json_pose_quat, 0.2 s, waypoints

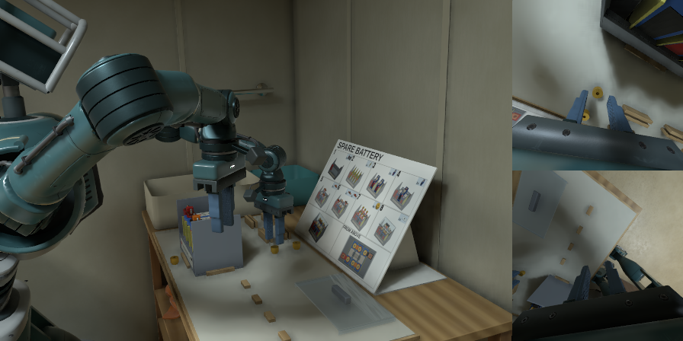R 366 -209 1000, -2 1 -100, -71 -70 1, 28. L 576 75 833, 0 0 -100, -24 97 0, 36. Base. Camera 158 -999 1289, 32 92 -23, 94 -34 -5
{"right": {"position": [0.366, -0.209, 1.000], "rotation": [0.001, 0.923, -0.385, -0.009], "gripper": 0.028}, "left": {"position": [0.576, 0.075, 0.833], "rotation": [0.003, 0.123, -0.992, 0.001], "gripper": 0.036}, "base": [0.000, 0.000, 0.000]}

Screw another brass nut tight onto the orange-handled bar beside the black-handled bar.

{"right": {"rotation": [0.001, 0.922, -0.388, -0.006]}, "left": {"position": [0.576, 0.075, 0.829], "rotation": [-0.001, 0.116, -0.993, 0.001]}}
